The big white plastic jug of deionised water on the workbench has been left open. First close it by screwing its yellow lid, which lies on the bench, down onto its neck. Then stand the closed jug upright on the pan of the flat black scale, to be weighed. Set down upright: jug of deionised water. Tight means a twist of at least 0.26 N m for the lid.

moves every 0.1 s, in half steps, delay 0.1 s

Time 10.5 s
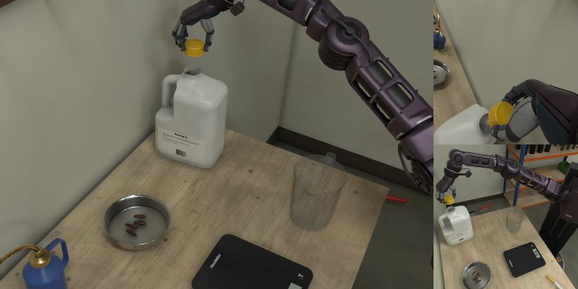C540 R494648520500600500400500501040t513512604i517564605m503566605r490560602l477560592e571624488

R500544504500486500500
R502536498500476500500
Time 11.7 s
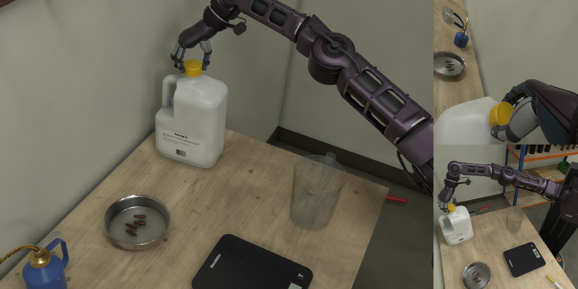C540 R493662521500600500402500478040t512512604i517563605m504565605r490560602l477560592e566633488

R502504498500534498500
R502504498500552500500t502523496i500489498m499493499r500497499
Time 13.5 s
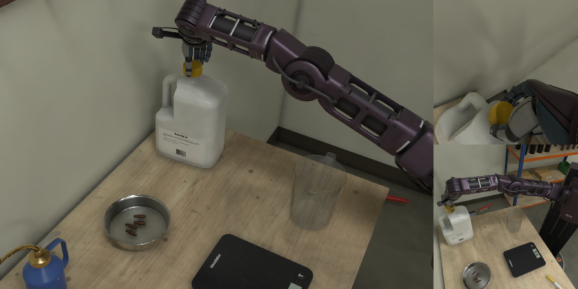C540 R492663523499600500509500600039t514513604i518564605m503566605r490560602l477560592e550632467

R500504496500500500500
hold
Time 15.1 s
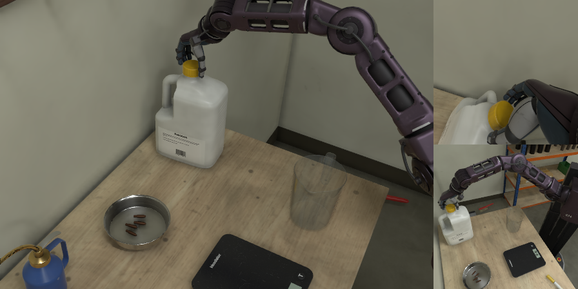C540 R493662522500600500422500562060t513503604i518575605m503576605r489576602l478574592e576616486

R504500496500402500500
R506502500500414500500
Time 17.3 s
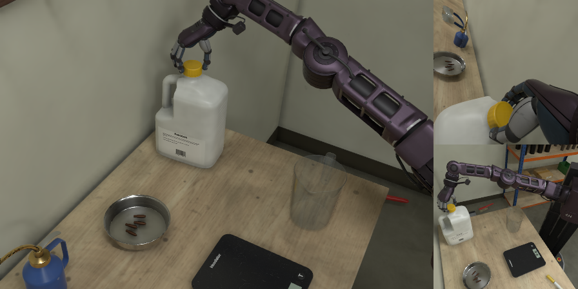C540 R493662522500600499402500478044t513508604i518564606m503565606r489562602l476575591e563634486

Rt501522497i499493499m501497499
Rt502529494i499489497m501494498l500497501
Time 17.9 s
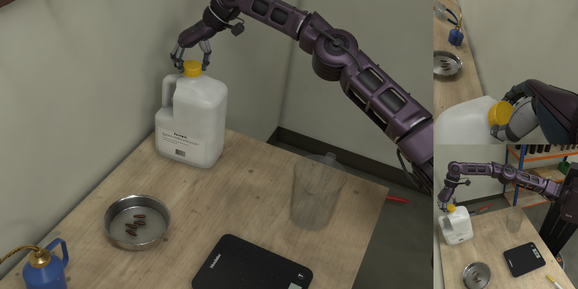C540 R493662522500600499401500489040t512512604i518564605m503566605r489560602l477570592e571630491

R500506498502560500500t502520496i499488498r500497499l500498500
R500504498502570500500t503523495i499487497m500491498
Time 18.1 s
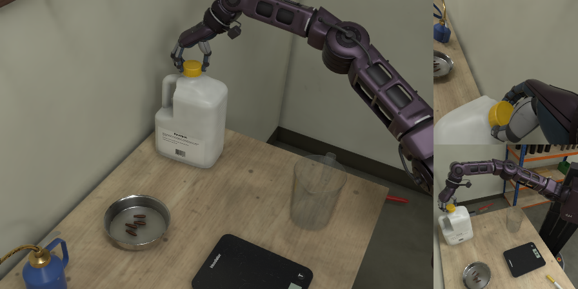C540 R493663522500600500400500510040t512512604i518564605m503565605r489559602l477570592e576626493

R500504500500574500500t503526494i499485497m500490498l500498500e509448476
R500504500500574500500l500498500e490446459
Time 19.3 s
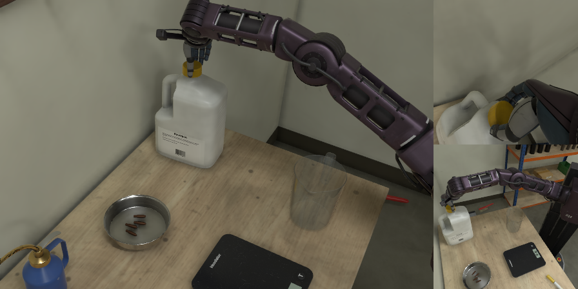C540 R493663523499600500505500600040t514512604i518564605m503565605r489558602l477563592e554625468

hold
hold
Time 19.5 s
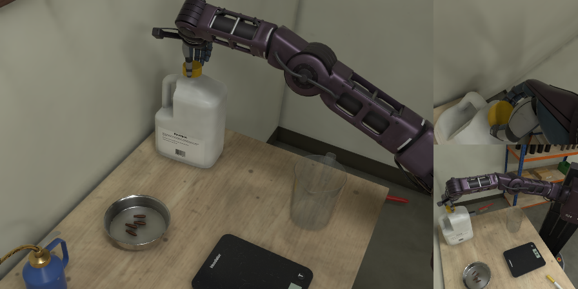C540 R493663523500600500509500600040t514512604i518564605m503565605r489558602l477563592e552628468

R506500498t500524494i500487497m501492498l500499500
R504498498t500511498i500494499m500496499r500499500
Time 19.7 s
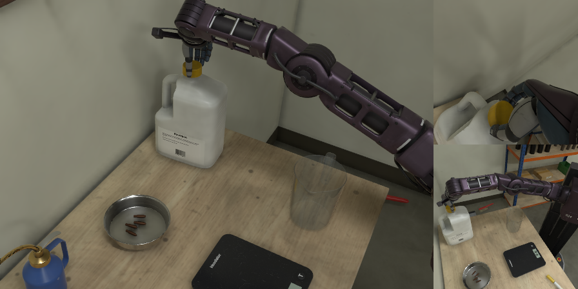C540 R493663523500600500509500600040t514512604i518564605m503565605r489558602l477563592e552628468

Rt500499500i500501500m500501500r500501500l500501500
R502498496500496500500t500498500i499503500m500503500r500503500l500503500
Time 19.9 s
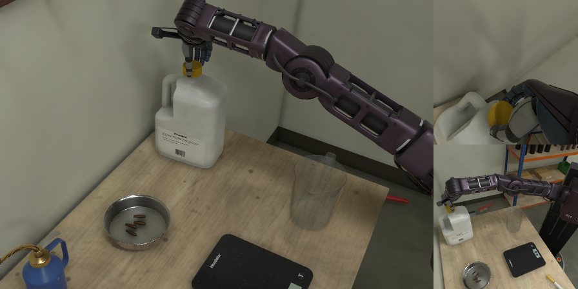C540 R493663523500600500509500600041t514510604i518564605m503565605r489558602l477562592e551630468

R502498496500484500500t500497500i500505500m500505500r500505500l500506500
R500498496500466500500t500491500i500512500m500511500r500513501l500514499
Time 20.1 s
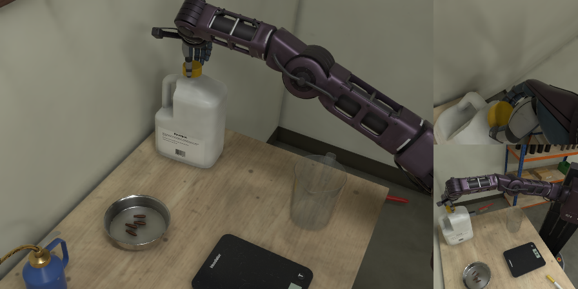C540 R493663523500600500504500600046t514509604i518567605m503567605r489561602l477565592e553626468

R504498496500438500500t499491500i500509500m500508500r500513501
R504498494500414500500t499495500r500512500e585438559
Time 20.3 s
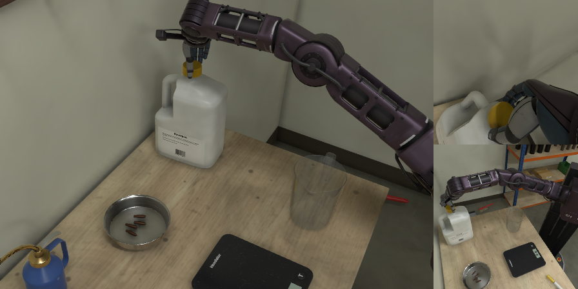C540 R492663523501600500483500599059t514503604i518575605m503574605r489570603l477576591e559618471

R504498492498402502500t499500500e588470575
R502498494498402502500
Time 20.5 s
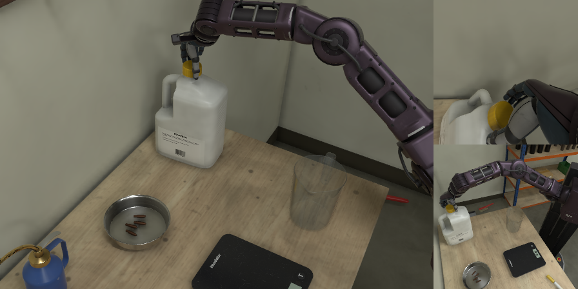C540 R493663522500600500449501586061t513502604i518576605m503575605r489575602l477577591e569614479

R504498494500402500500l500499500
R502498494500400500500
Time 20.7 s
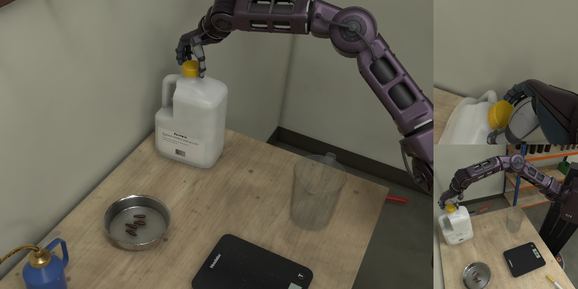C540 R493662522501600500421501562060t513503604i518576605m503575605r489576602l477577591e576617487

R504500496500400500500l499500500
R506502498500406500500l500501500
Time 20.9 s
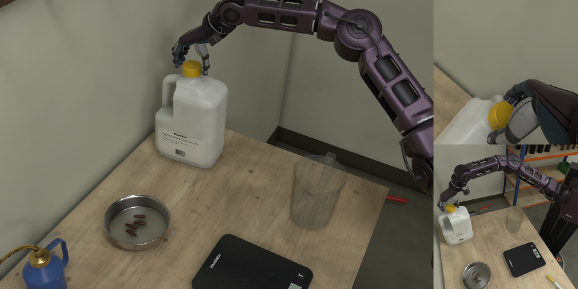C540 R493662522501600500404501529060t513503604i518576605m503575605r489576602l477577591e578624493

R506500498500424500500l500501500
R504500496500446500500
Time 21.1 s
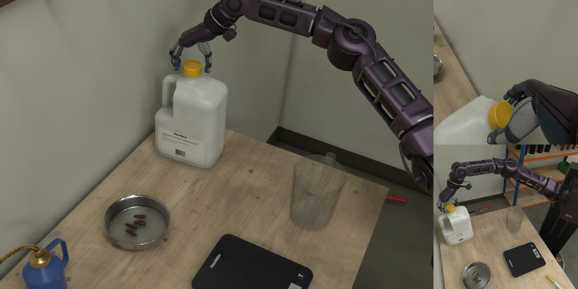C540 R493662522501600500400501500060t513503604i518576605m503575605r489576602l477578591e575629493

R504498494500456500500
R504500494500472500500
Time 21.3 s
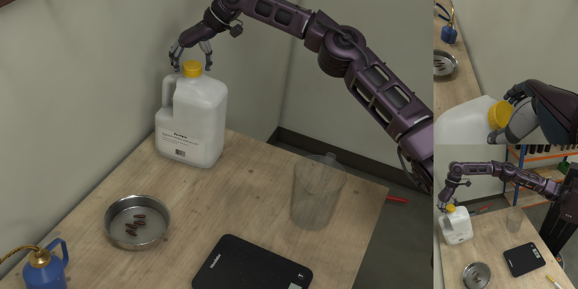C540 R493662522501600500401500483060t513503604i518576605m503575605r489576602l477578591e568632490

R502502494500488500500
hold
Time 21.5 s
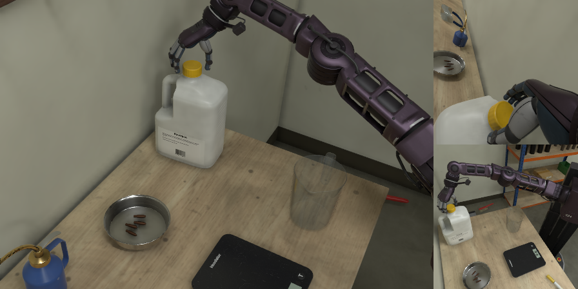C540 R493662522500600500402500478060t513503604i518576605m503575605r489576602l477578591e565634487

hold
R506498496
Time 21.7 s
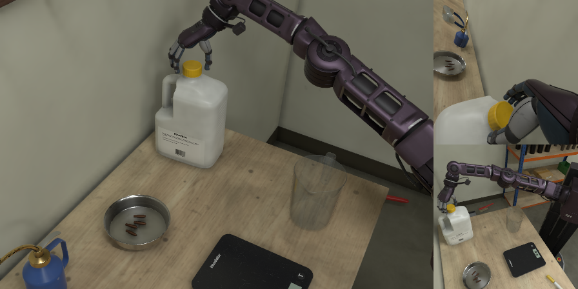C540 R493662522500600500403500478060t513503604i518576605m503575605r489576602l477578591e564634487

hold
Rt500505500i500495500m500495500r500495500l500492501
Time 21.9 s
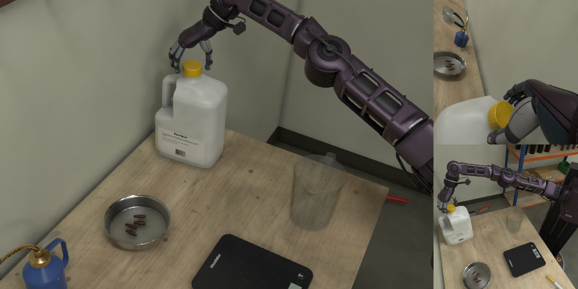C540 R493662522501600500402500478060t513503604i518575605m503575605r489576602l477577591e564634487

hold
Rt500505500i500495500m500495500r500495500
Rt500505500i500495500m500495500r500495500l500495500
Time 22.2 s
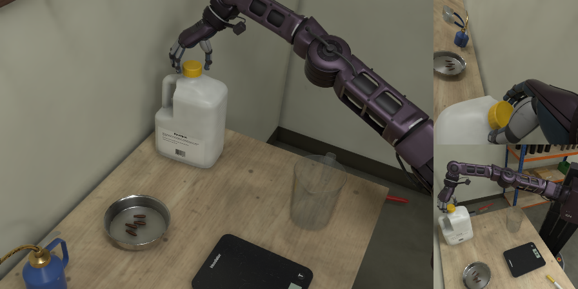C540 R493662522501600500402501478052t513507604i518571605m503571605r489572602l477570592e564634487

Rt500505500i500495500m500495500r500495500l500495500
Ri500495500m500495500r500495500l500495500
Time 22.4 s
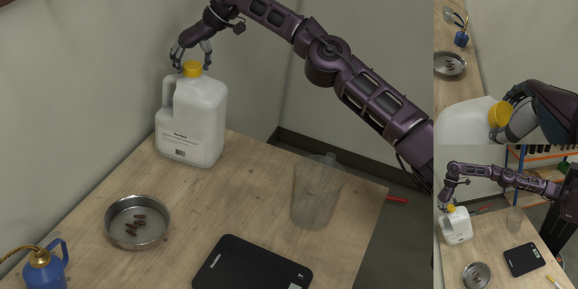C540 R493662522501600500402501478047t513509605i518569605m503569605r489569602l477568592e564634487

Rt500504500i500495500m500495500r500495500l500495500
Rt500502500i500499500m500499500r500495500l500498500
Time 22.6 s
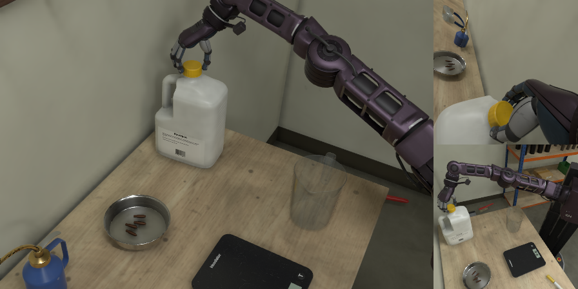C540 R493662522501600500402501478043t513510605i518566605m503567606r489565602l477564592e564634487

Rt501515498i500493499m501496499
R504500496t502528494i499487498m501493498
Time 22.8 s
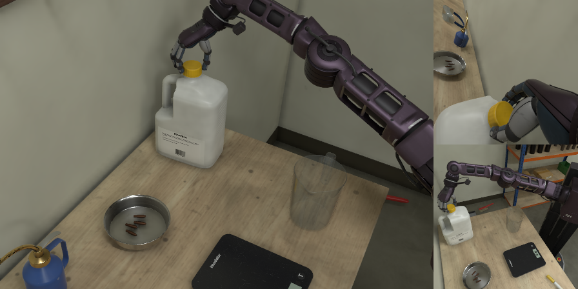C540 R493662522501600500402501478042t513511605i518566605m503567606r489562602l477563592e564634487

Rt502533490i499483496m501491497
Rt502531491
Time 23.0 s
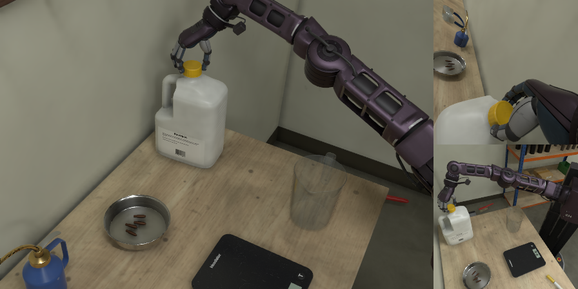C540 R493662522501600500402501478040t514514604i518566605m503567605r489562602l477563592e564634487

R502500496500504500500t501529492i500482497m500489498r500497500l500498500
R502504496500516500500t501531490i500481496m500488497
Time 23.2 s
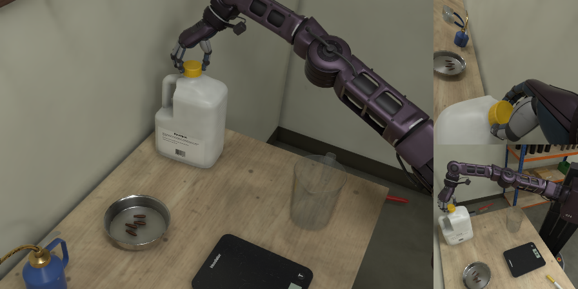C540 R493662522501600500402501479040t514514604i518566605m503567605r489561602l477563592e565634488

R502510496500528500500
R502514496500534502500t501525494i499486497m500490498r501497499
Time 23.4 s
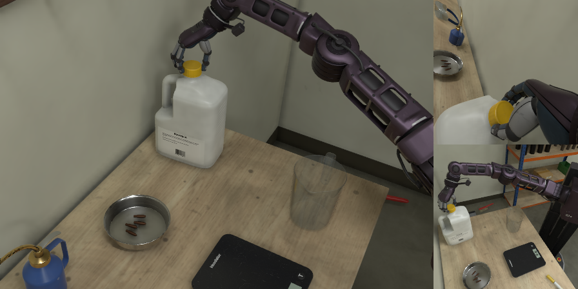C540 R493663522500600499401500489039t512514604i519565605m503567605r489561602l477561592e572631492

R500516498500540500500t504526493i498484497m500489498r501496499e539484520
R500516498500548498500t505530491i498482496m500488497r501495499e530476508
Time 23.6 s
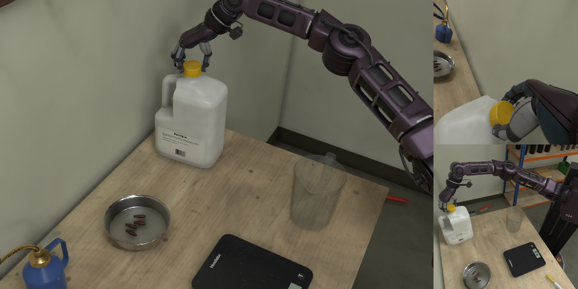C540 R493663521499600500400499503040t511514604i518565605m503567605r489561602l477561592e576629494

R500516500500554498500t506532490i499481496m501487497e520470497
R500516500500558498500m501487497
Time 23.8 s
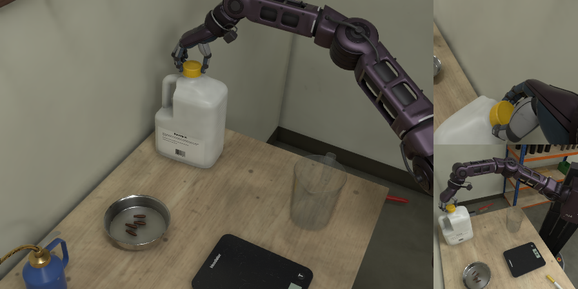C540 R493663521499600500403499523039t512514604i518565605m503567605r489560602l477561592e578625494

R500516500500560498500
R500516500500558498500
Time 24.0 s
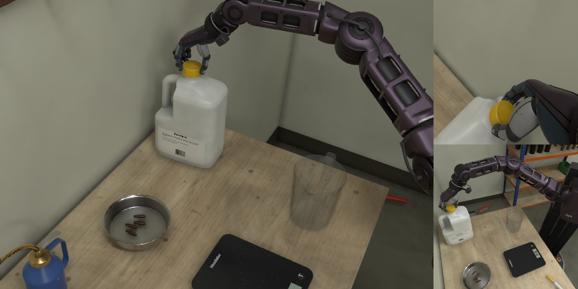C540 R493663522499600500410499543039t511514604i519565605m504567605r489560602l477561592e578621491

R500516500498558498500
R500516500498560498500
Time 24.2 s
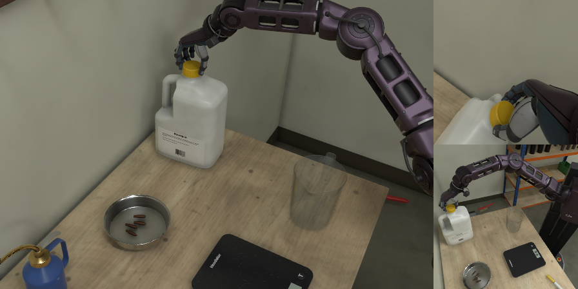C540 R493663521499600500421499561039t509514604i519564605m504567605r489562602l477561592e577617488

R502516500500560498500t510532490i498482496
R502516500500560496500
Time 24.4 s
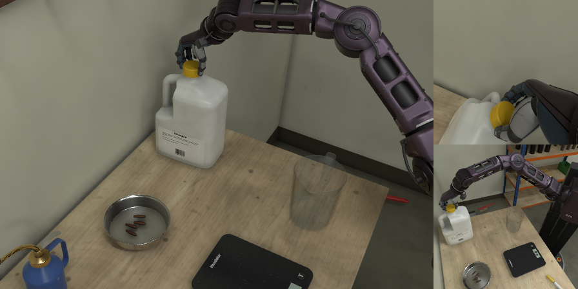C540 R493663522499600500435499576039t506514604i519563605m504567605r490562602l477561592e573615483

R500516502498562498500t515532490i497484496
R498516500498562498500
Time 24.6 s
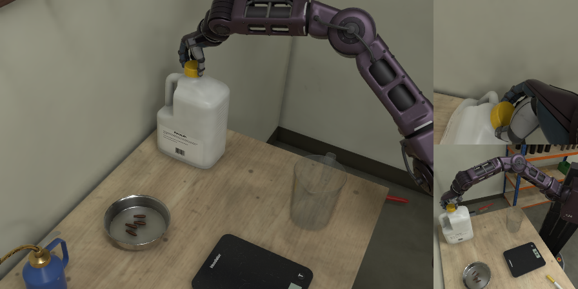C540 R493663522499600500453499588039t506514604i519563605m504567605r490563602l477561592e569614479

R500516500498558498500t516533489
R498514498498544498500
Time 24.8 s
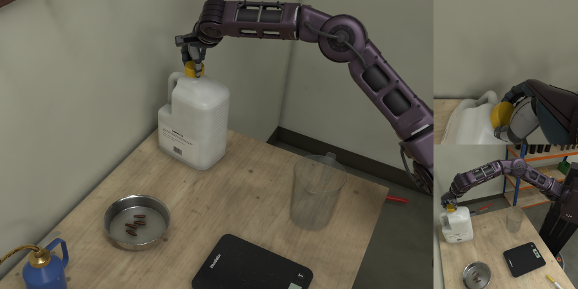C540 R493663522499600500472500596039t509513604i518563605m504566605r489561602l477561592e564616475

R500514500500528498500
R500514500500516498500t513534489m499488498r500495499
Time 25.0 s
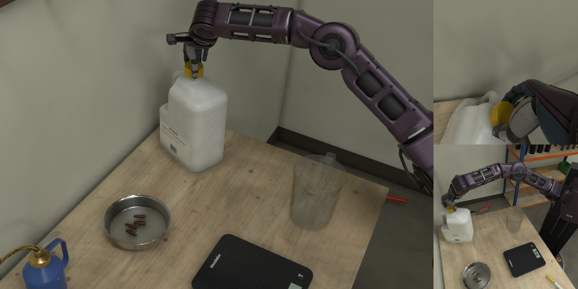C540 R493663522499600500481500598039t512513604i518564605m504566605r490560602l477561592e561618473

hold
hold
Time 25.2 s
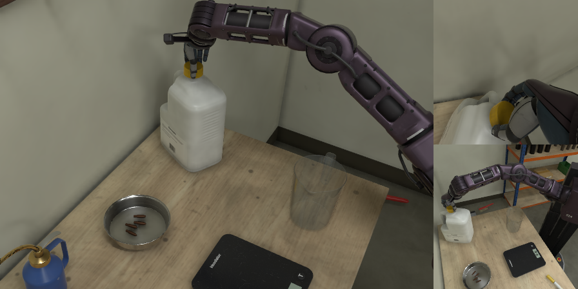C540 R493663522499600500483500599039t512513604i518564605m503566605r489560602l477561592e561618473

R502512498498496498500e502494498
R502508498498488498500e510488503
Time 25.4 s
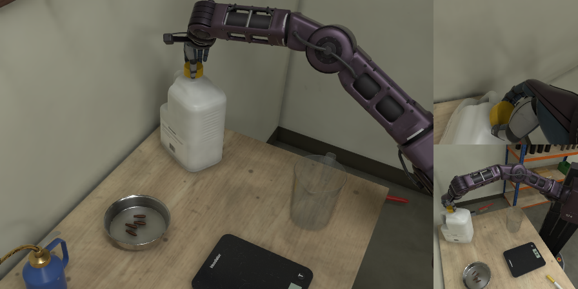C540 R493663522499600500481500598039t513513604i518564605m503566605r489560602l477561592e561617473

R502502496500486500500e514490507
R502496496500490500500e512494507
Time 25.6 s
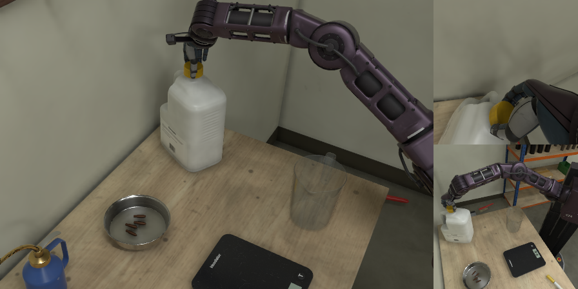C540 R493663522499600500475500597039t515513604i518564605m503565605r489559602l477561592e563616473

R502488496e504498502
R500478496t505533489i499482496m501490497e498498498
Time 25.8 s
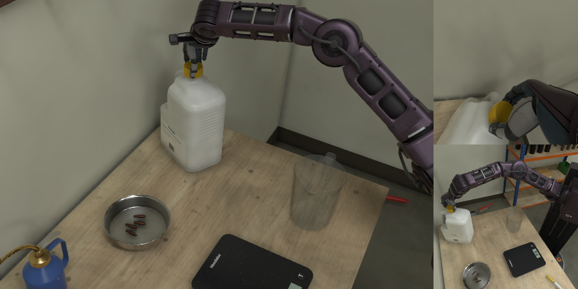C540 R493663522500600500473500596038t521514604i517565605m502565605r489557602l477561592e564615474

R502460494t500532490r501500500e494500496
R504442494500500502500t496531490i500480495r500501500e494500494
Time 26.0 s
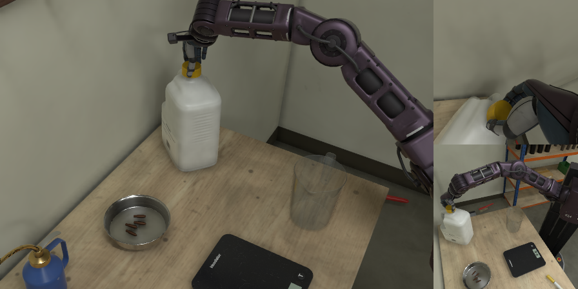C540 R492661522501600500474501596037t524515604i516566605m502565605r489557601l477561592e563615473

R508438492t494530490m501490497
R508436494t494531490r500499500
